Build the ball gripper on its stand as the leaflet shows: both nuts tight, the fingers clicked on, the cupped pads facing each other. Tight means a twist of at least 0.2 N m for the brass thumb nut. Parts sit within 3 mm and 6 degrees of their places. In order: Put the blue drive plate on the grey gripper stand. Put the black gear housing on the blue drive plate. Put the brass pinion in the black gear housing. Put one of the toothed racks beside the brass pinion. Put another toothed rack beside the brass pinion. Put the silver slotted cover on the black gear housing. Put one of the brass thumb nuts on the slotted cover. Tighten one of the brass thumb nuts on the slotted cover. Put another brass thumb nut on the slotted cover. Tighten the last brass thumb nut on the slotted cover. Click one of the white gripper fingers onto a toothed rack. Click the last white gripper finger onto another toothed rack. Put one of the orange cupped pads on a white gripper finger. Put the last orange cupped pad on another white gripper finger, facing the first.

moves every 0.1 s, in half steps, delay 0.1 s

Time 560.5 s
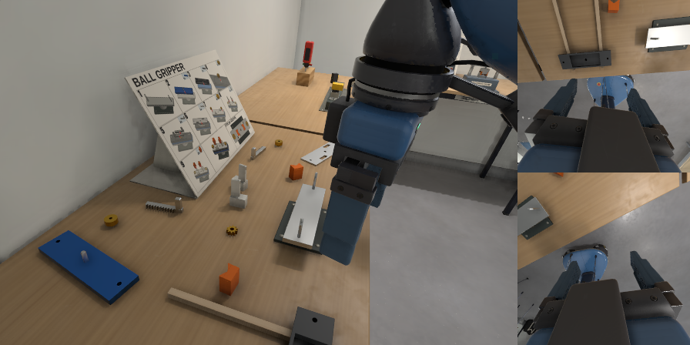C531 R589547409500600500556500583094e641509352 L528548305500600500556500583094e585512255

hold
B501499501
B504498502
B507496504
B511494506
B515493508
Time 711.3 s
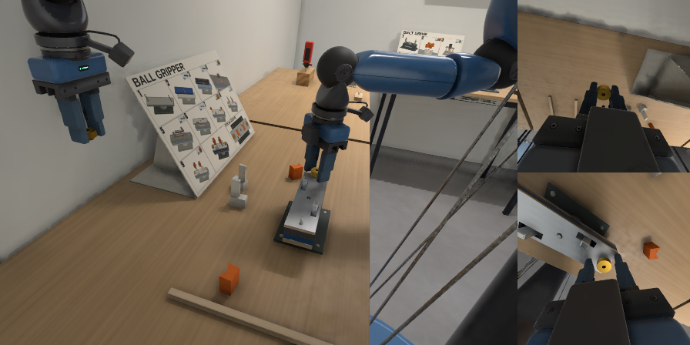C531 R539583388500600500444500583039e618518394 L431555362500600500533500594025e499472327

hold
hold
hold
R500500500500500500497
R502500499500500500497
hold
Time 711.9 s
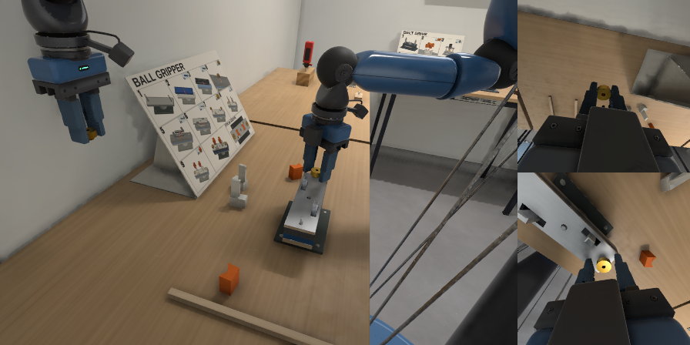C531 R539583388500600500440500580038e618518394 L431555362500600500533500594025e499472327

R500500500500500500497
hold
R500498500500500500497
hold
R500500500500500500497
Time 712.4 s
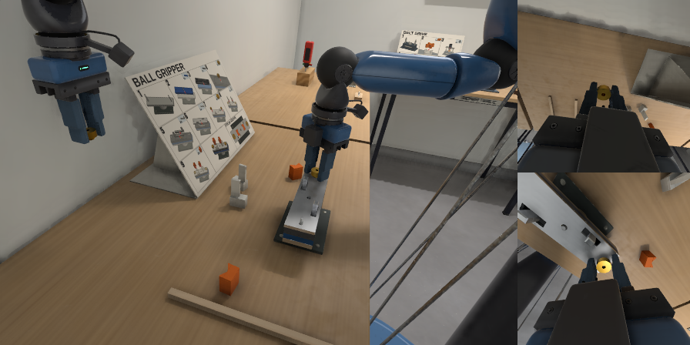C531 R538583388500600500440500580030e618518394 L431555362500600500533500594025e499472327

hold
R500500500500500500497
hold
R500498500500500500497
hold
R500498500500500500497
R500498500500500500497
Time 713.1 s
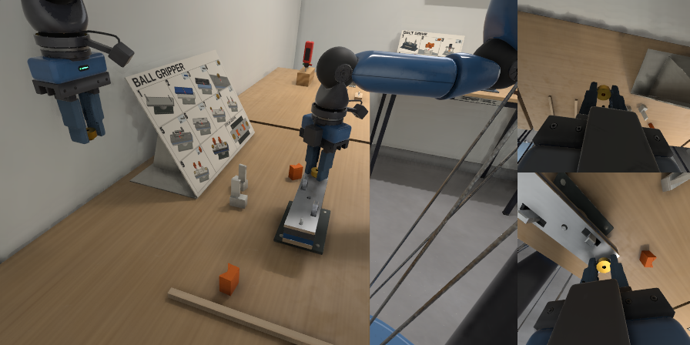C531 R539583388500600500440500580025e618518394 L431555362500600500533500594025e499472327

R500498500500500500497
R500498500500500500497
R500498500500500500497
R500498500500500500497
R500498500500500500497
R500498500500500500497
R500498500500504500497
R500498500500530500497
R500498500500560500497
R500500500500576500500
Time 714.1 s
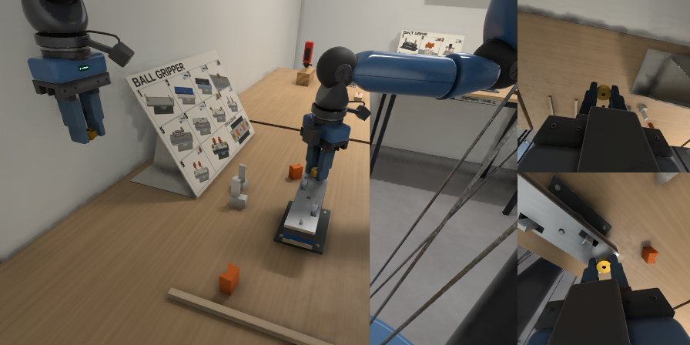C531 R539583388500600500460500592025e618518394 L431555362500600500533500594025e499472327

R500500500500578500500
R500500500500578500500
R500498500500578500500
R500498500500578500500
R500498500500578500500
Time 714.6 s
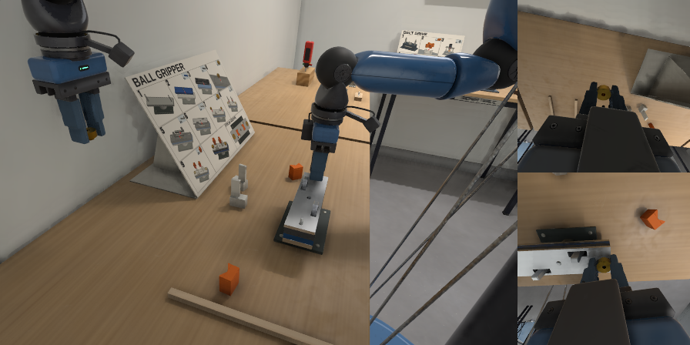C531 R539583388500600500533500594025e618518394 L431555362500600500533500594025e499472327

R500498500500578500500
R500498500502576499500
R500498500502578499500
R500500500500578500500
R500500500501578502500
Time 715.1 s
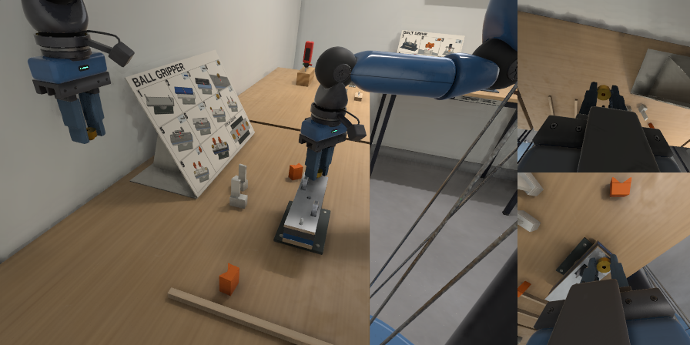C531 R539583388501600500589499546025e617518394 L431554362500600500533500594025e499472327

R500500500501578502500
R502500499500576500500
R502500499500576500500
R502500499500578500500
R500500500500578500500
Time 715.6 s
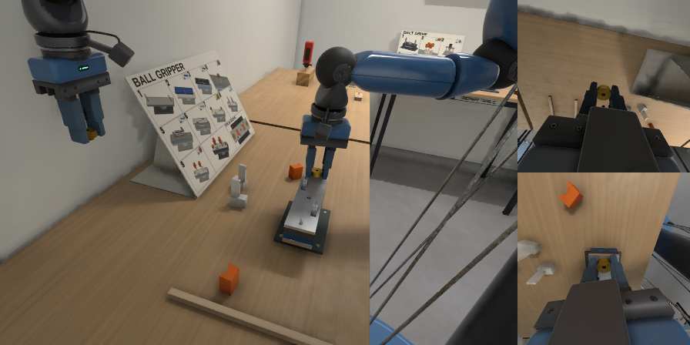C531 R539583388501600500597499474025e618518394 L431555363500600500533501594025e499472327

R500500500500578500500
R500500500500578500500
R500500500500574500500
R500500500500548500500
hold
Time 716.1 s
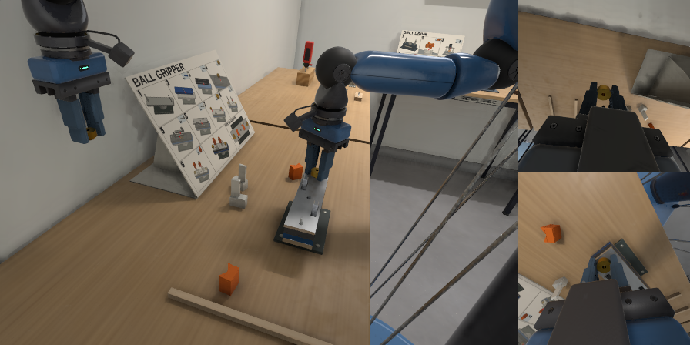C531 R539583388501600500561499421025e618518394 L431555362500600500533500594025e499472327

hold
R500500500500500500514
hold
hold
hold
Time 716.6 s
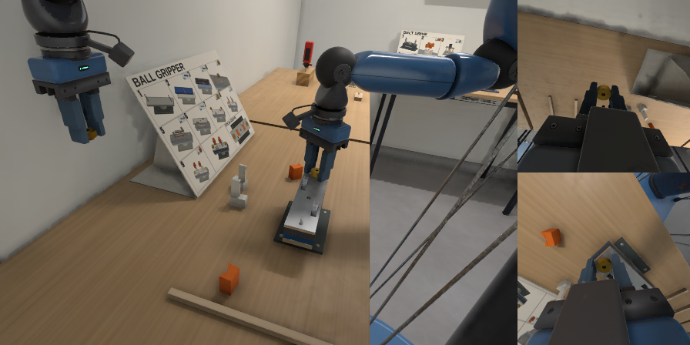C531 R539583388501600500560499420039e618518394 L431555362500600500533500594025e499472327

hold
hold
R502498499500480500500
R502498499500436500500
R500500500500404500500
R500500500500396500500
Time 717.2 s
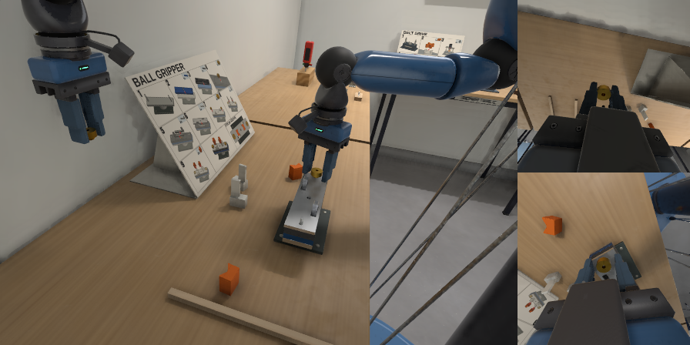C531 R539583388501600500588499452039e618518394 L431555362500600500533500594025e499472327

R500500500500394500500
R501500502500394500500
R501500502499394498500
R500498500499394498500
R499498498500394500500
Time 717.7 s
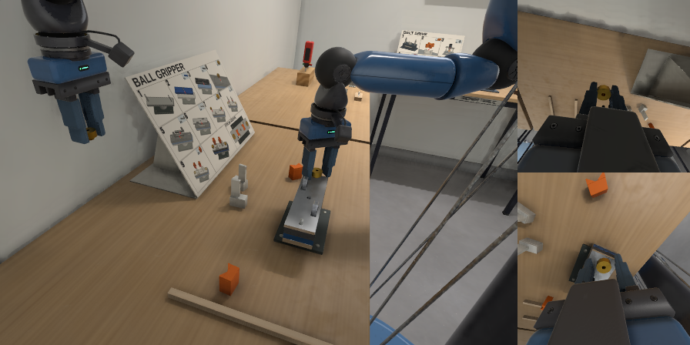C531 R539583388501600501587499550039e617518394 L431555362500600500533500594025e499472327

R502500499500394500500
R502500499500394500500
R500500500500394500500
R500500500500394500500
R500500500500394500500
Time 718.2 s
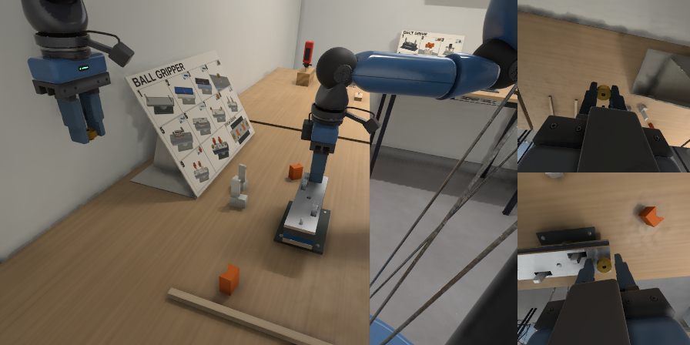C531 R539583388500600501503499600039e618518394 L431555362500600500533500594025e499472327

R500498500500394500500
R500498500500402500500
R500500500500440500500
R500500500500480500500
hold
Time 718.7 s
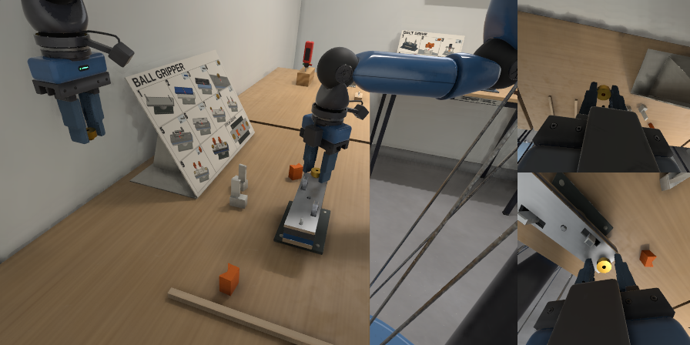C531 R539583388500600500440499580039e618518394 L431555362500600500533500594025e499472327

hold
hold
R501500502500500500497
R501500502500500500497
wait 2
R500498500500500500497
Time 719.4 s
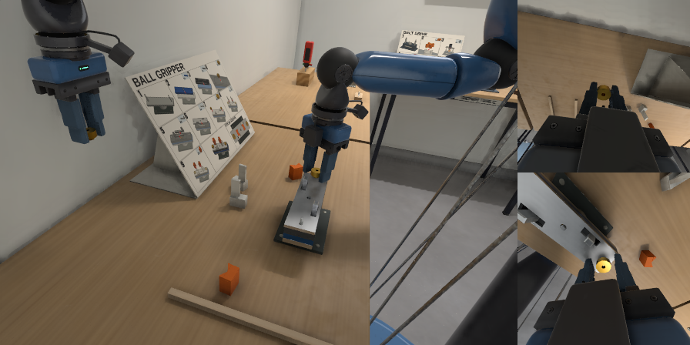C531 R539583388500600500440499580036e618518394 L431555362500600500533500594025e499472327

R500498500500500500497
hold
R500500500500500500497
hold
R502500499500500500497
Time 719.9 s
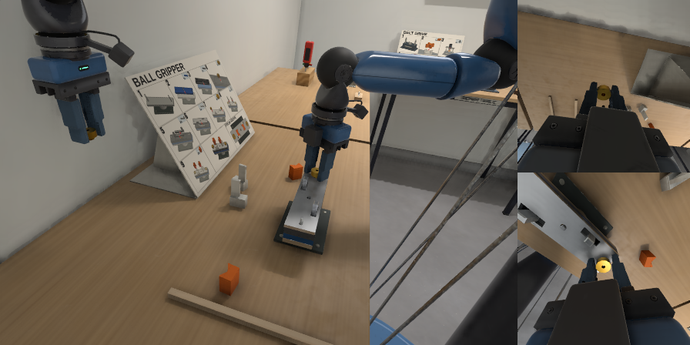C531 R539583388500600500440499580030e618518394 L431555362500600500533500594025e499472327

hold
R500500500500500500497
hold
R500500500500500500497
hold
R500500500500500500497
R500500500500500500497
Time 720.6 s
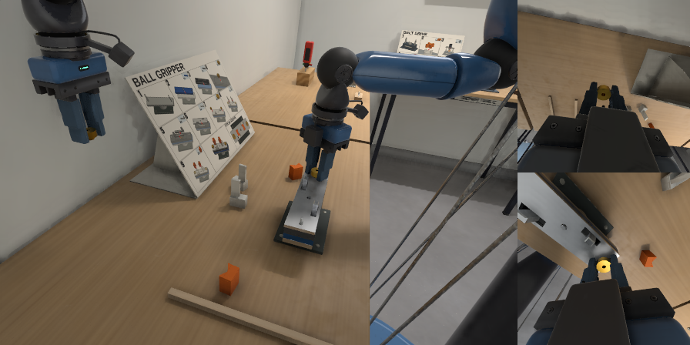C531 R539583388500600500440500580025e618518394 L431555362500600500533500594025e499472327

R500500500500500500497
R500500500500500500497
R500500500500500500497
R500500500500500500497
R500500500500500500497
R500500500500500500497
R500500500500518500497
R500500500500550500497
R500500500500570500500
R500500500500576500500
R500500500500578500500
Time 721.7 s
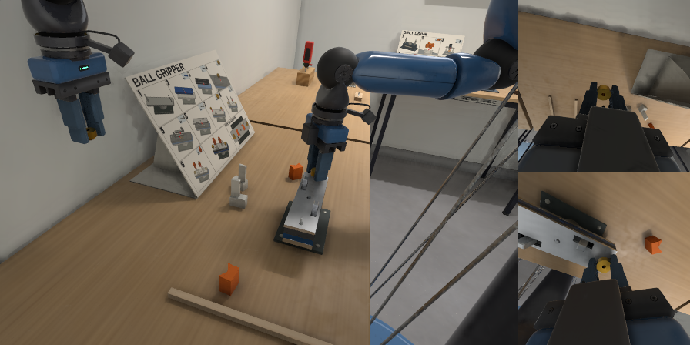C531 R539583388500600500483500598025e618518394 L431555362500600500533500594025e499472327

R500500500500578500500
R500500500500578500500
R500500500500578500500
R500500500502578499500
R500500500502578499500
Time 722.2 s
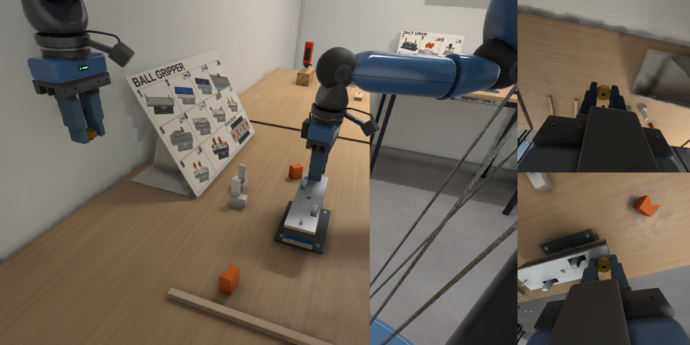C531 R539583388501600501555499584025e618518394 L431555362500600500533500594025e499472327

R500500500501576502500
R500500500501578502500
R500500500500578500500
R500500500500578500500
R500500500500578500500
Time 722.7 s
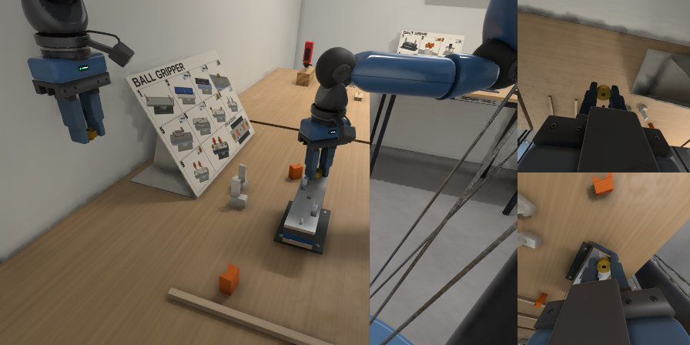C531 R539583388501600501597499524025e618518394 L431555362500600500533500594025e499472327

R500500500500578500500
R500498500500576500500
R500498500500576500500
R500498500500578500500
R500498500500578500500
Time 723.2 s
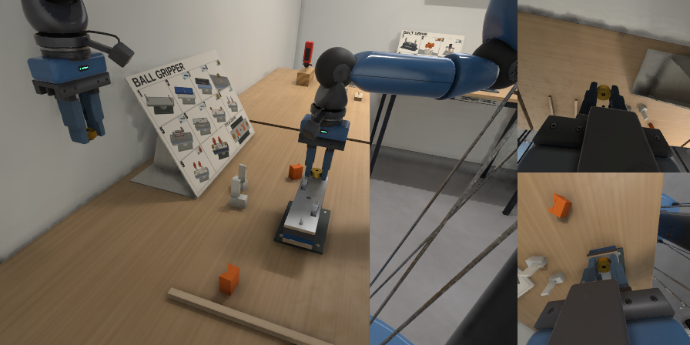C531 R539583388501600500588499452025e618518394 L431555362500600500533500594025e499472327

R500498500500578500500
R500498500500560500500
R500498500500528500500
hold
hold
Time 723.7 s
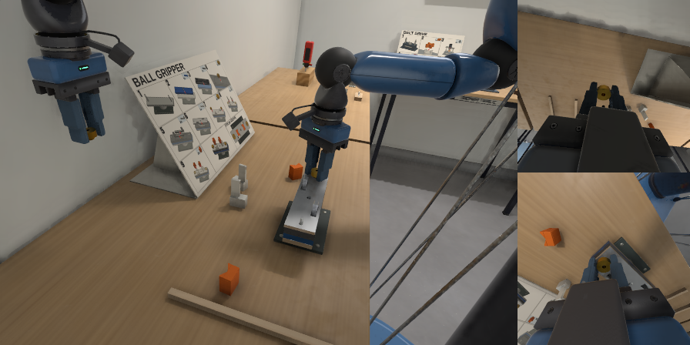C531 R539583388501600500560499420025e618518394 L431555362500600500533500594025e499472327

R500500500500500500514
hold
hold
hold
hold
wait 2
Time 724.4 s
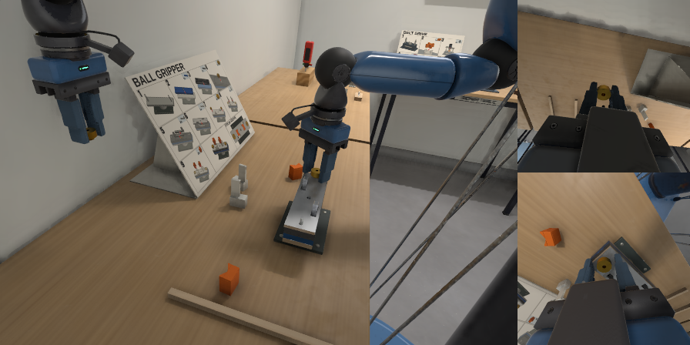C531 R538583388501600499560499420039e618518394 L431555362500600500533500594025e499472327

R502498499500476500500
R502498499500432500500
R503500501500404500500
R501500502500396500500
R501500502500394500500
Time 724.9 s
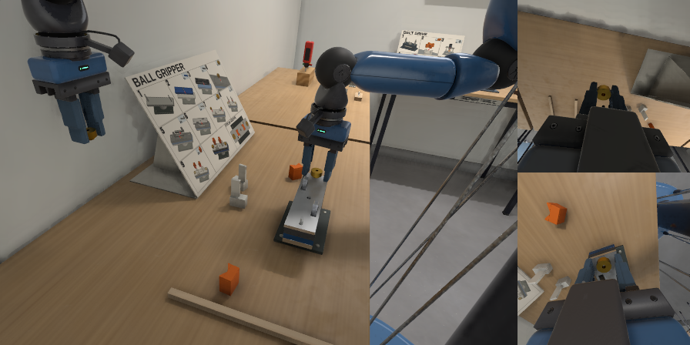C531 R539583388501600500596499472039e618518394 L431555362500600500533500594025e499472327

R500500500500394500500
R500500500499394498500
R500498500499394498500
R502498499500394500500
R502500499500394500500
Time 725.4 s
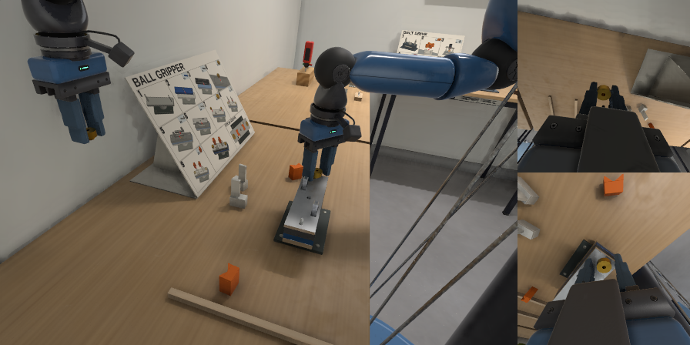C531 R539583388501600501574499567039e617518394 L431555362500600500533500594025e499472327

R500500500500394500500
R500500500500394500500
R500500500500394500500
R500500500500394500500
R500498500500394500500
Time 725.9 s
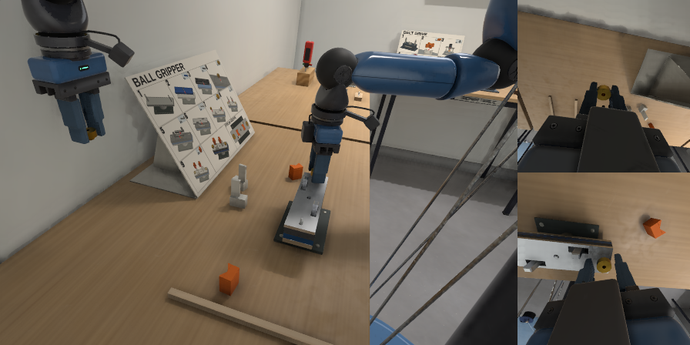C531 R539583388500600501482499598039e618518394 L431555362500600500533500594025e499472327

R500498500500404500500
R500500500500442500500
hold
hold
hold
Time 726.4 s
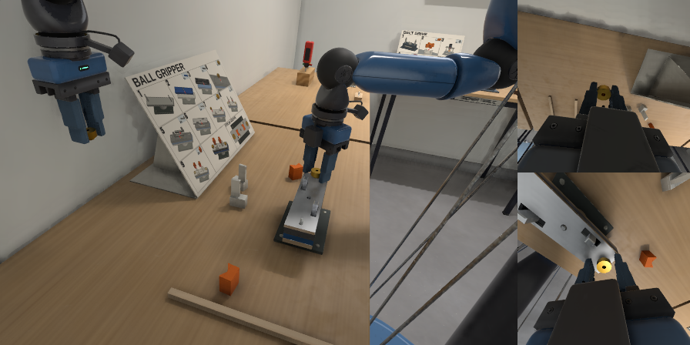C531 R539583388500600501440499580039e618518394 L431555362500600500533500594025e499472327

hold
R501498502500500500497
R501498502500500500497
R500500500
hold
R500500500500500500497
hold
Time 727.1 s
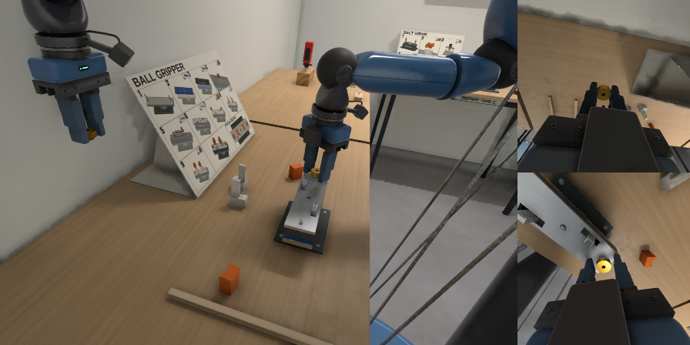C531 R539583388500600501440499580033e618518394 L431555362500600500533500594025e499472327

R500500500500500500497
hold
R500498500500500500497
hold
R500498500500500500497
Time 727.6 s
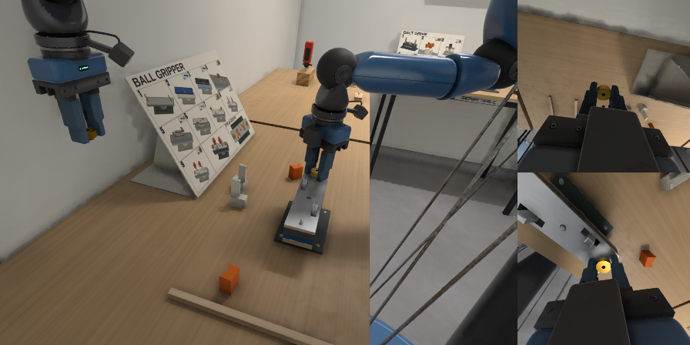C531 R539583388500600501440499580027e618518394 L431555362500600500533500594025e499472327

R500500500
R500500500500500500497
hold
R500500500500500500497
R500500500500500500497
R500500500500500500497
R500500500500500500497
R500500500500500500497
R500500500500500500497
R500500500500500500497
R500500500500500500497
R500500500500500500497
R500500500500508500497
R500500500500536500497
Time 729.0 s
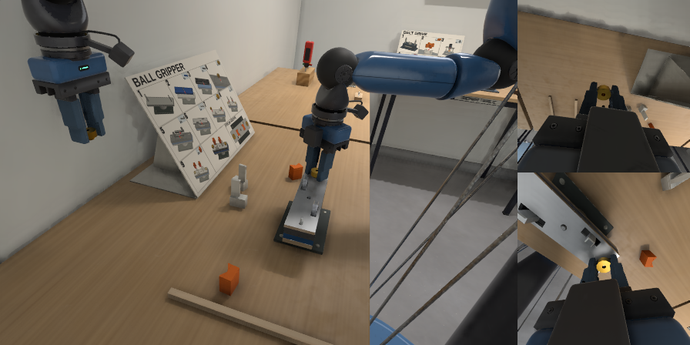C531 R539583388500600501442499581025e618518394 L431555362500600500533500594025e499472327

R500500500500564500497
R500500500500576500500
R500500500500578500500
R500500500500578500500
R500500500502578499500
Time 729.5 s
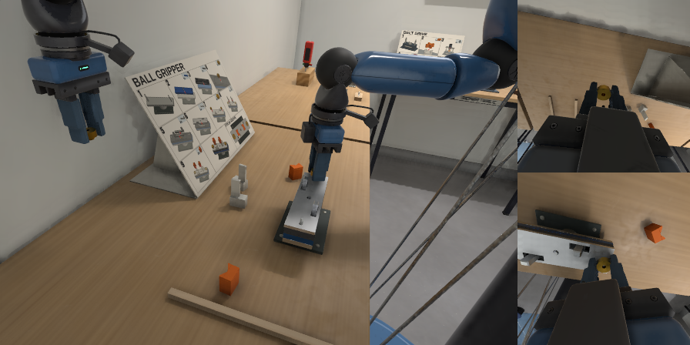C531 R539583388500600500507499600025e618518394 L431555362500600500533500594025e499472327

R500500500502578499500
R500500500501578502500
R500500500501578502500
R500500500500576500500
R500500500500576500500
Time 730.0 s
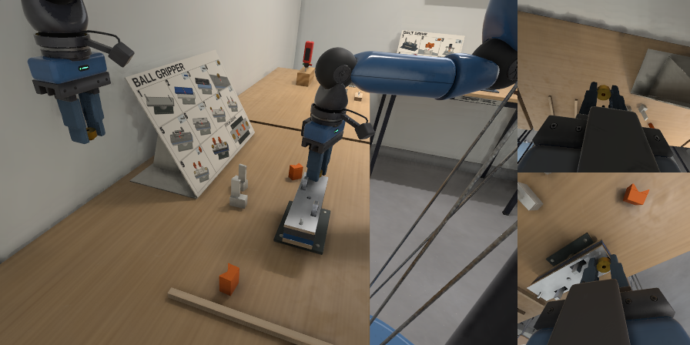C531 R539583388501600500573499568025e617518394 L431555362500600500533500594025e499472327

R500500500500578500500
R500500500500578500500
R500500500500578500500
R500500500500578500500
R500500500502578499500
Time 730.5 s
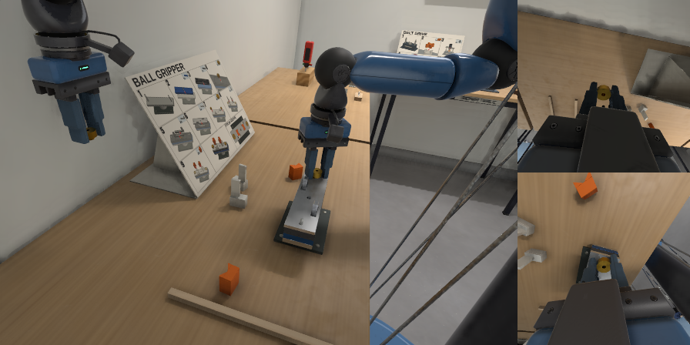C531 R539583388501600500600499500025e617518394 L431555362500600500533500594025e499472327

R500498500502578499500
R500498500500578500500
R500498500500576500500
R500498500500576500500
R500498500500570500500
